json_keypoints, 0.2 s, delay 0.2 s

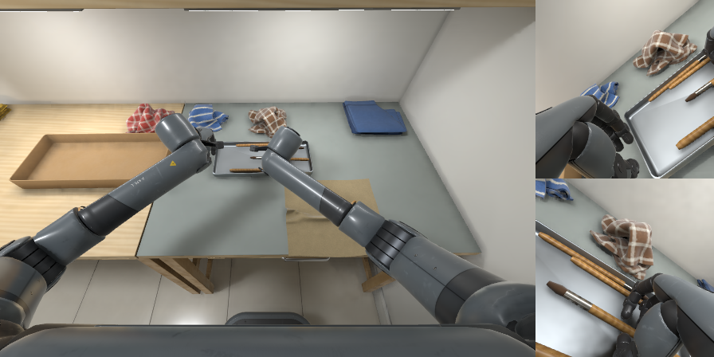R 655 -47 3, 0 0 -100, 99 -15 0, 8, tips 17 29 107, 25 64 109, 6 44 75, -13 40 67. L 604 185 82, 0 0 -100, -100 0 0, 19, tips 17 -29 123, 25 -65 124, 6 -65 124, -13 -40 67. Base. Head 0 54. Camera 123 0 629, 58 0 -81, 0 -100 0
{"right": {"points": [655.5, -46.9, 123.0, 641.5, -44.8, 3.0, 669.4, -49.1, 3.0], "thumb": [17.4, 29.0, 107.4], "index": [25.5, 63.7, 108.9], "middle": [5.6, 43.8, 74.7], "ring": [-13.1, 39.9, 67.0]}, "left": {"points": [604.2, 185.2, 202.0, 584.2, 185.2, 82.1, 623.7, 185.2, 82.0], "thumb": [16.6, -28.7, 123.2], "index": [25.1, -64.7, 124.4], "middle": [5.6, -64.7, 124.2], "ring": [-13.1, -40.3, 66.6]}, "base": [0.0, 0.0, 0.000], "head": [0.000, 0.949]}

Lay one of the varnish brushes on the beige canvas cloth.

{"right": {"points": [655.9, -46.7, 121.4, 645.1, -45.0, 1.4, 666.6, -48.4, 1.4], "thumb": [17.5, 33.1, 107.2], "index": [25.5, 58.6, 108.6], "middle": [5.6, 43.8, 74.0], "ring": [-13.1, 39.9, 67.3]}, "left": {"points": [604.2, 185.1, 202.0, 584.2, 185.2, 82.1, 623.8, 185.1, 82.0], "thumb": [16.7, -29.0, 123.0], "index": [25.0, -64.8, 124.4], "middle": [5.6, -64.3, 124.2], "ring": [-13.2, -40.3, 66.1]}, "base": [0.1, 0.0, 0.000]}
